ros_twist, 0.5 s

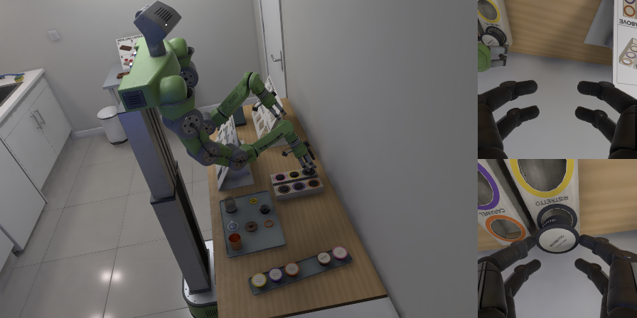R 596 45 94, 45 -8 -89, 17 99 0, 55, tips 18 -35 146, 18 36 147, -18 32 146, -18 -32 146. L 499 247 292, 50 7 -86, -15 99 0, 46, tips 19 31 131, 18 -31 131, -18 -31 131, -18 31 131. Base. Camera 257 -1237 1203, -1 79 -61, 98 -11 -15

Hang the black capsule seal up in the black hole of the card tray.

right_twist: {linear: {x: 0.004, y: 0.000, z: -0.056}, angular: {x: 0.01, y: 0.00, z: 0.00}}
right_gripper: {position: 0.040}
right_thumb: {thumb_x: 0.000, thumb_y: 0.000, thumb_z: 0.000}
right_index: {index_x: 0.000, index_y: 0.000, index_z: 0.000}
right_middle: {middle_x: 0.000, middle_y: 0.000, middle_z: 0.000}
right_ring: {ring_x: 0.000, ring_y: 0.000, ring_z: 0.000}
left_twist: {linear: {x: 0.001, y: 0.001, z: 0.000}, angular: {x: 0.00, y: 0.00, z: 0.00}}
left_gripper: {position: 0.046}
left_thumb: {thumb_x: 0.000, thumb_y: 0.000, thumb_z: 0.000}
left_index: {index_x: 0.000, index_y: 0.000, index_z: 0.000}
left_middle: {middle_x: 0.000, middle_y: 0.000, middle_z: 0.000}
left_ring: {ring_x: 0.000, ring_y: 0.000, ring_z: 0.000}
cmd_vel: {linear: {x: 0.000, y: 0.000}, angular: {z: 0.000}}
